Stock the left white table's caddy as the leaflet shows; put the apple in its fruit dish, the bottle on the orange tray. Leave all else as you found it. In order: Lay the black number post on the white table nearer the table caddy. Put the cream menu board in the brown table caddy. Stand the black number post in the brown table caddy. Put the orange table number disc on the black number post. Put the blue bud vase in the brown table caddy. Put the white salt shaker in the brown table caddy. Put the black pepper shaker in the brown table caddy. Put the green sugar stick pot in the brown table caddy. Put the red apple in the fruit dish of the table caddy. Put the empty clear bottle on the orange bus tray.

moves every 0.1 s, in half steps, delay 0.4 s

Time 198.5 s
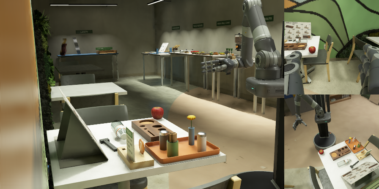C511 R613556767403511480480501598152t500408676i530590678m500590678r470590678e673458740

hold
B504500500
B513500500
B524500500
B536500500
B546500500
B554500500
B559500499
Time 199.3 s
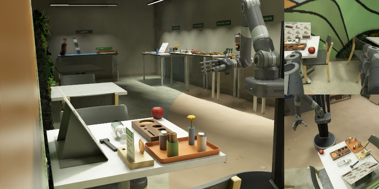C511 R609556768403511480480501598152t500408676i530590678m500590678r470590678e670458741

B562500499
B562500500
B560500500
B555500500
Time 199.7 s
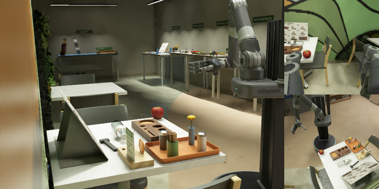C511 R587556769403511480480501598152t500408676i530590678m500590678r470590678e651458742

B548500500
B538500500
B527500500
B515500500
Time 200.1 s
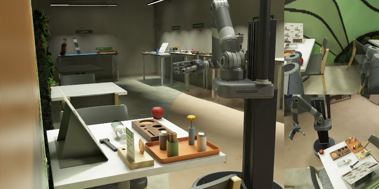C511 R560556771403512480480501598152t500408676i530590678m500590678r470590678e624458744

hold
hold
hold
hold
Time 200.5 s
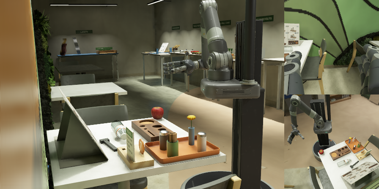C511 R545556772403512480480501598152t500408676i530590678m500590678r470590678e606458745

R493506473506494497500t500503500i500497500m500497500r500497500
R487514445513488494500t500511500i500489500m500489500r500489500
R479520428517482492500t500511500i500488500m500488500r500488500
R475524422521478489500t500510499i500490499m500490499r500490499
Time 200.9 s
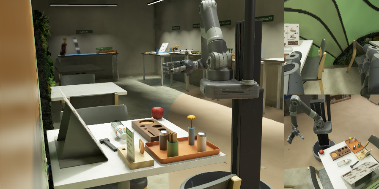C511 R545556772403512480480501598152t500408676i530590678m500590678r470590678e605458745

R470524431523478489500t500508499i500490499m500490499r500490499
R465524442523478489500t500507500i500489500m500489500r500489500
R458526449523476489500t500506500i500488500m500488500r500488500
R450526450523476487500t500507500i500488500m500488500r500488500
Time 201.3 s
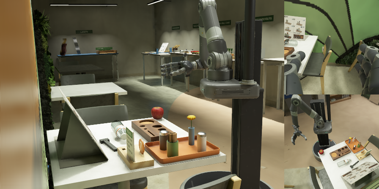C511 R541559759406519471470492595137t500418677i530578679m500578679r470578679e603456742

R443524446523478487500t500508499i500488500m500488500r500488500
R438524439523478489500t500508499i500488500m500488500r500488500
R434522433523480489500t500509499i500488500m500488500r500488500
R433520427521482489500t500510500i500495500m500495500r500495500
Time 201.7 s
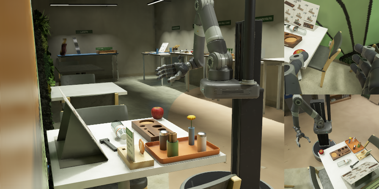C511 R533566746414532460452479585115t500426676i530565678m500565678r470565678e598453736

R438518421519482492500t500511500i500495500m500495500r500495500
R444516418517484492500t500511500i500496500m500496500r500496500
R450516415515486492500t500511500
R451516413515488494500t500502500i500497500m500497500r500497500
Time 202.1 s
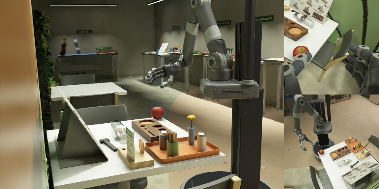C511 R519571732425546453437470572091t500436676i530550678m500550678r470550678e590451727

R455514411515488494500t500510499i500493499m500493499r500493499
R461512408513488494500t500502500i500499500m500499500r500499500
R465512406513488494500t500512499i500496500m500496500r500496500
R467512405513488494500t500500501i500503501m500503501r500503501
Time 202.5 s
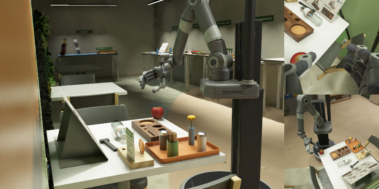C511 R506576713434556450426466559075t500448676i530546678m500546678r470546678e585449718

R471512405513488494500i500503500m500503500r500503500
R476512402513486494500i500503500
R484512399515486494500
R492514400515486492500t500499500
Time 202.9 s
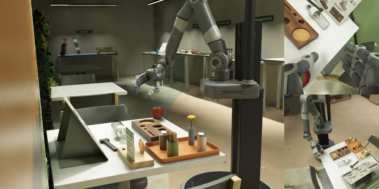C511 R497579692442564450420464547064t500455675i530542678m500542678r470542678e582448710

R504514401517484492500
R515514404517484494500
R525516404519482492500
R525518408521480491500
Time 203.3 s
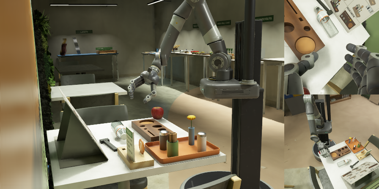C511 R493582670451573452413464534070t500452676i530545678m500546678r470546678e578448702

R511516426517482492500
R497512444513486494500
R490512453513488494500
R488512449511488493500e476512454
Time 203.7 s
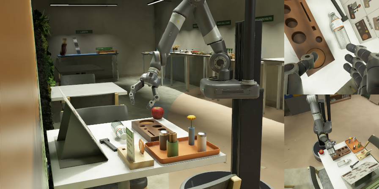C511 R497586648462582457407466517070t500452676i530545678m500546678r470546678e576448694

R479512442513486492500e472518451
R471514445515486494500e471522443
R464514438515486494500e466528436
R457516425517484492500e461538422
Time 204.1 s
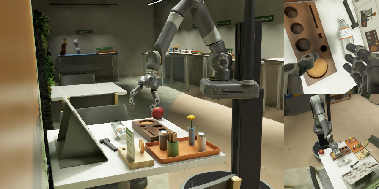C511 R496590635471588463405470502070t500452676i530545678m500546678r470546678e572449685

R450520415521480491500e459550410
R449522409521480491500
R451520411519480494500
R452520415519480494500
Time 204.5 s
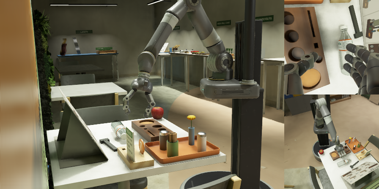C511 R490593621480593470404476488070t500452676i530545678m500546678r470546678e565455673

R452518419519482494500
R457518425517484494500
R459516430515484494500
R464512438511486495500
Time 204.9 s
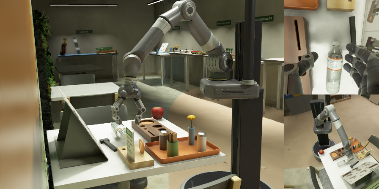C511 R479598602491598483406486470070t500452676i530545678m500546678r470546678e555468654

R470510447510488497500
R480506468506492499500
hold
R498500498
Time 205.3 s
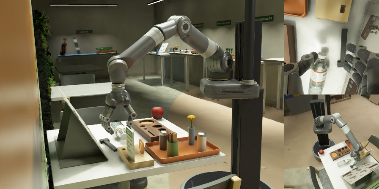C511 R469602586499600496410497457070t500452676i530545678m500546678r470546678e546488638

R500498500
R500500500500500500500
R499512506
R496532515
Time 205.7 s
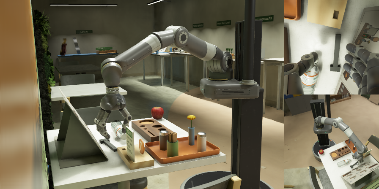C511 R466603580500600500412500453070t500452676i530545678m500546678r470546678e543500633

R495542513
R497536506
R500528504
R500524502
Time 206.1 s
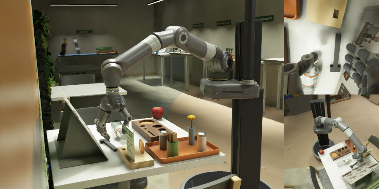C511 R466605581500600500412500453070t500452676i530545678m500546678r470546678e542501633

R500522500
R500522500
R500514500
hold
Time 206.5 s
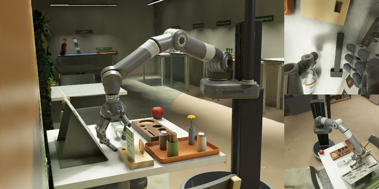C511 R465614583500600500412500453070t500452676i530545678m500546678r470546678e540505633

hold
R496500496t500502499i500498500m500498500r500498500
R489500495t500510499i500490500m500490500r500490500
R487500495t500512500i500488500m500488500r500488500
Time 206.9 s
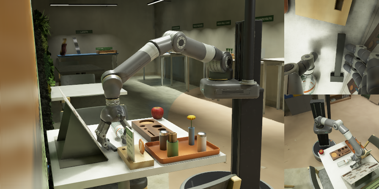C511 R465617582500600500412500453070t500452676i530545678m500546678r470546678e540506632

R489500493t500512500i500488500m500488500r500488500
R489500493t500512500i500488500m500488500r500488500
R487500493t500512500i500488500m500488500r500488500
Rt500512500i500488500m500488500r500488500
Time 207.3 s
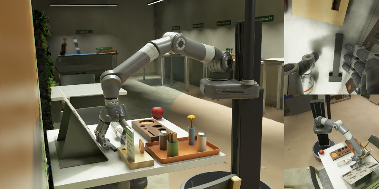C511 R463617582500600500412500453056t500459676i530538678m500538678r470538678e539509632

Rt500512500i500488500m500488500r500489500
Rt500502500i500499500m500499500r500499500
Rt500507498i500496499m500497499r500497499
Rt500511496i500494498m500494498r500494498
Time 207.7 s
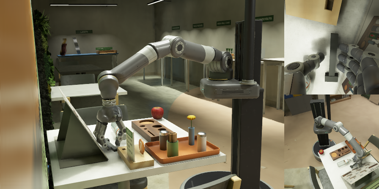C511 R461617580500600500412500453031t500471676i530525678m500526678r470525678e538512632

R500496500t500512496i500493498r500493498
R500484500
R500472500
R500460500
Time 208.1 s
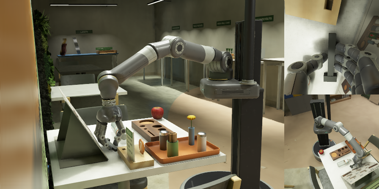C511 R461617580500600500412500453015t500480675i530518678m500518677r470518677e538513632

R500458500
R500472500
hold
hold
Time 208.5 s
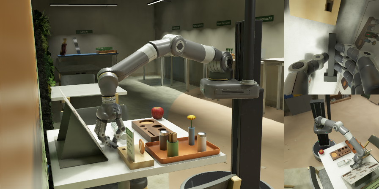C511 R461613580500600500412500453013t500481675i530517678m500517677r470518677e538511632

hold
R500470502500502500500
R506442503500504500500
R534442514500504500500
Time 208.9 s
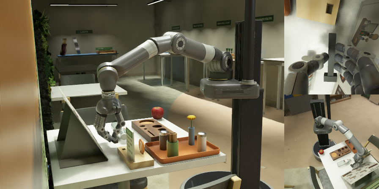C511 R461608580500600500412500453013t500481675i530517678m500517677r470518677e539508633

R561460525500504500500
R580472533500504500500
R591482538502504500500
R595490537502504498500
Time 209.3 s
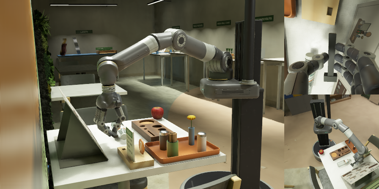C511 R464599582500600500411500455013t500481675i530517678m500517677r470518677e542499634

R595492539502504498500e561430519
R597492539502504498500e563436519
R597494539502504498500
R595502539502504498500
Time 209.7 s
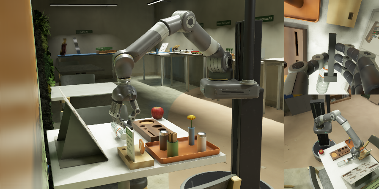C511 R481595588499600500410499457013t500481675i530517678m500517677r470518677e552482638

R595512539502504498500
R595520539502504500500
R593528539500504500500
R593530537500504498500
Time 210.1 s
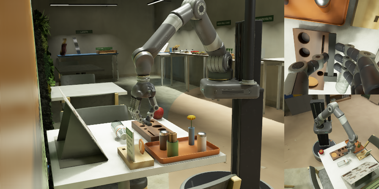C511 R503594597499600500408499460013t500481675i530517678m500517677r470518677e565467643

R593530537502504498500
R593530535502504498500
R593530537500504498500
R578538533500504500500
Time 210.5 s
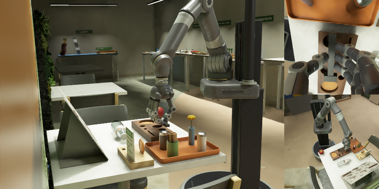C511 R524599605499600500407499463013t500481675i530517678m500517677r470518677e576458648

R559548525
R536550514
R513542505
R502526502
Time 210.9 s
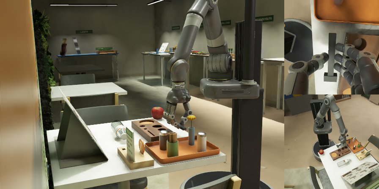C511 R546607614499600500406499466013t500481675i530517678m500517677r470517677e584454650

R500510500
hold
hold
Rt500508498r500495499
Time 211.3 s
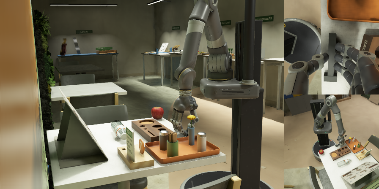C511 R551617616500600500406500466013t500481675i530517678m500517677r470517677e581458645

Rt500504499i500498500m500498500r500498500
Rt500499500i500501500m500501500r500501500
Rt500498500i500502500m500502500r500502500
Rt500497500i500503500m500503500r500503500
Rt500496500i500504500m500504500r500504500
Rt500490500i500510500m500510500r500509500
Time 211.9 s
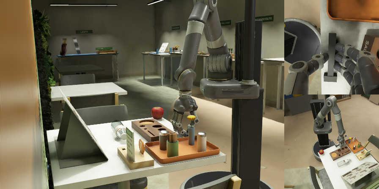C511 R551617616500600500406500466014t500481675i530517678m500518678r470518678e581458645

Rt500483500i500517500m500517500r500517500
Ri500515500
Rt500490500
Rm500504500r500504500
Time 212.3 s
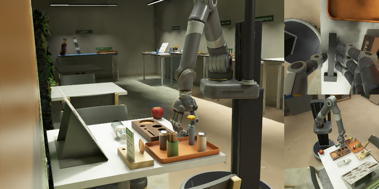C511 R551617616500600500406500466022t500477675i530521678m500522678r470522678e581458645

hold
hold
Rt500499500
hold
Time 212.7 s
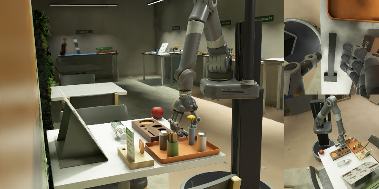C511 R551617616500600500406500466052t500461675i530537678m500537678r470537678e581458645

R500480500496506500500
R500452502492516503500
R498434500489522505500
R493428493485526508500
R477438479485528508500
R463454460485528506500
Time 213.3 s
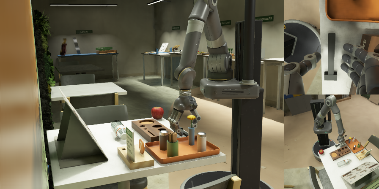C511 R551614616499600498405499470055t500460675i530538678m500538678r470538678e581457647

R451470447485528506500
R443478440485528508500
R440480439485528508500
R442480436485528508500
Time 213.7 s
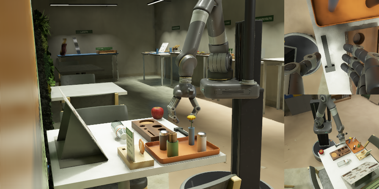C511 R547599612492599487401491491055t500460675i530538678m500538678r470538678e591449659

R442480436483528508500
R442480438483528508500
R442480438483528510500
R442482436483528510500
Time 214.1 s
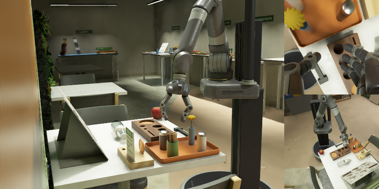C511 R534594599483596479402486514055t500460675i530538678m500538678r470538678e590450657

R442482436483528510500
R440480437483528508500
R442480436483528508500
R442480436485528510500
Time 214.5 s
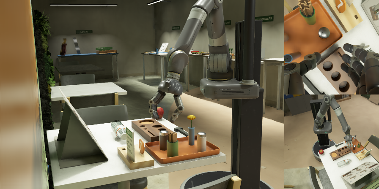C511 R519589582471591472410484540055t500460675i530538678m500538678r470538678e590454648

R442482436485530510500
R442482436483530510500
R442480436483528510500
R442480436483528510500
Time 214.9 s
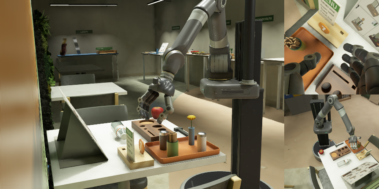C511 R507585570461587469420485558055t500460675i530538678m500538678r470538678e591458640

R442482436483528510500
R442482436485528510500
R437486441485528510500
R433494447483528510500
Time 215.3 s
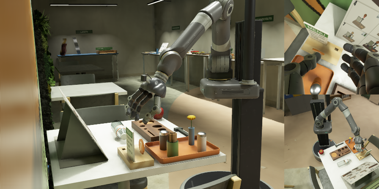C511 R494580555449580469436489576055t500460675i530538678m500538678r470538678e595467626

R437500461485524508500
R445504476489518507500
R465504490493512505500
R488502497
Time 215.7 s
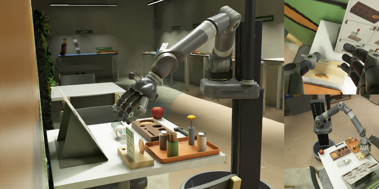C511 R480577542437573473455495589055t500460675i530538678m500538678r470538678e599483611

hold
hold
hold
hold
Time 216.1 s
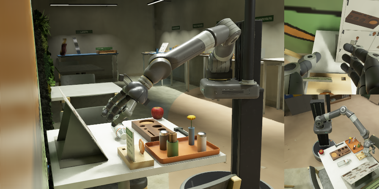C511 R470577537432569476467500594055t500460675i530538678m500538678r470538678e597498603

B498500500
B488500500
B473500500
B460500500
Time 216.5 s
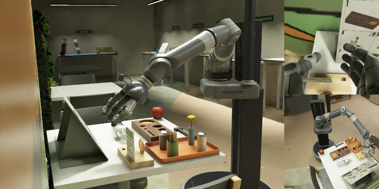C511 R470577537432569475467500594055t500460675i530538678m500538678r470538678e597498603

B455500500
B458500499
B467500499
B483500500
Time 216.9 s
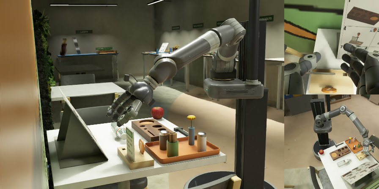C511 R478578536432569475466501594055t500460675i530538678m500538678r470538678e603498603

hold
R494504501
hold
hold
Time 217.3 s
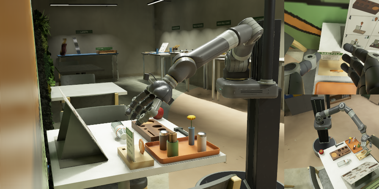C511 R495577536431569476467500594055t500460675i530538678m500538678r470538678e621498602

hold
hold
R498502500t500494500i500506500m500506500r500506500
R496508498t500485500i500515500m500515500r500515500
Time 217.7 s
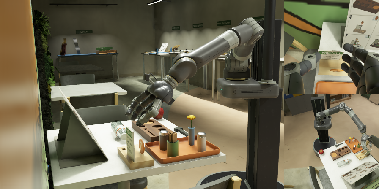C511 R495577535432569475467500594055t500460675i530538678m500538678r470538678e621498601

R487524495t500478500i500522500m500522500r500522500
R479538492t500475500i500524500m500523500r500524500
R475542491m500516500r500516500
R479540492t500490500
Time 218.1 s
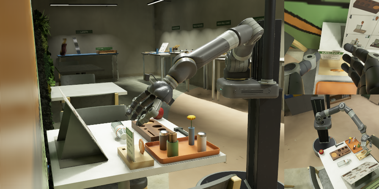C511 R494578535432569475467500594061t500457676i530541678m500541678r470541678e621498601

R483532494500498502500
R487524493
hold
R498502500
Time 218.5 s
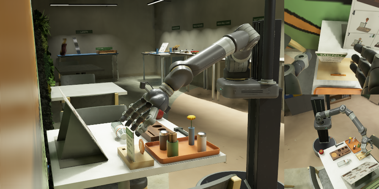C511 R490586534432569476467500594110t500433676i530566678m500566678r470566678e617504600

hold
hold
Rt500506500i500496500m500497500r500497500
Rt500514500i500489500m500489500r500489500
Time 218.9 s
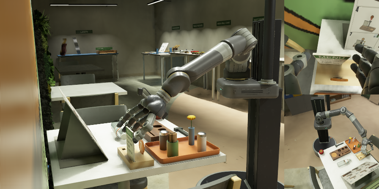C511 R487590533431568475466500594113t500431676i530568678m500567678r470567678e614509599

Ri500488500m500489500r500489500
Rt500508500i500488500m500489500r500489500
Ri500495500m500496500r500495500
Rt500503500i500496500m500495500r500496500
Rt500495500i500499500m500499500r500499500
